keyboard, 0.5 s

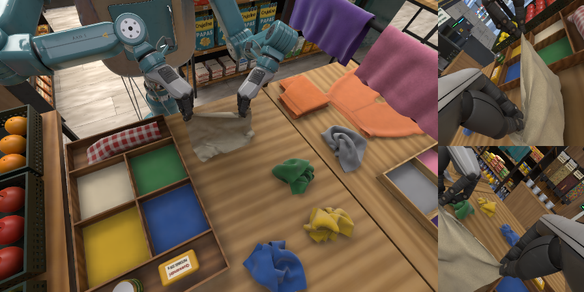R -71 418 364, 17 97 -17, 70 -24 -68, 0, tips 12 40 125, 17 49 125, 4 49 125. L 94 465 424, -7 99 -12, 54 13 83, 0, tips 13 -39 124, 20 -48 125, 4 -49 126. Base. Camera 1379, 3 85 53, 100 -4 0

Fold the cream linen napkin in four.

R> a12 f26 w27 i1 q1 j1 L> a12 f26 w28
